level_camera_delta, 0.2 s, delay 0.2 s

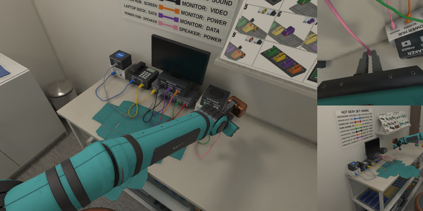R 318 608 463, 61 66 43, -58 1 81, 11. Camera 1555, 2 73 68, 100 -3 0

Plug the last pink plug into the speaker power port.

R453497582504458498490
